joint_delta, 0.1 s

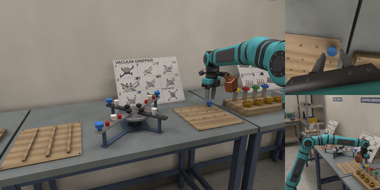R joints 19 19 82 0 80 146, 804 -251 49, -1 0 -100, 26 -96 0, 46. Camera -25 487 412, 89 -35 -30, -37 -93 -2

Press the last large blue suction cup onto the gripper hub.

R499499501500500501500
